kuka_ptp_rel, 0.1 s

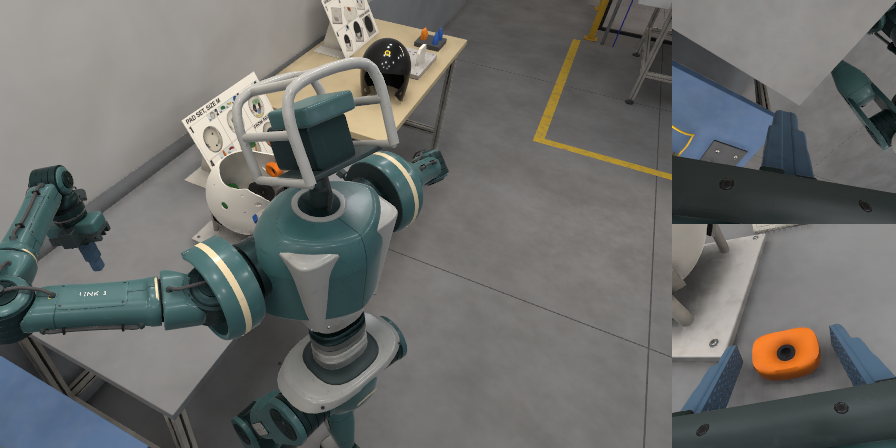R joints 34 66 -80 69 21 29 -136, 496 -414 27, 74 47 -47, 54 -84 0, 84. L joints 110 65 -104 103 111 -102 -6, 390 323 320, -25 -6 -97, -68 -70 22, 0. Torso joints 424. Base. Camera -488 473 1151, 52 -52 -68, -68 -73 4

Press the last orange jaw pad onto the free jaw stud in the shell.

R: PTP_REL {A1 -0.02, A2 -0.07, A3 0.02, A4 -0.15, A5 -0.01, A6 0.12, A7 -0.01}
R: GRIP(44.2)
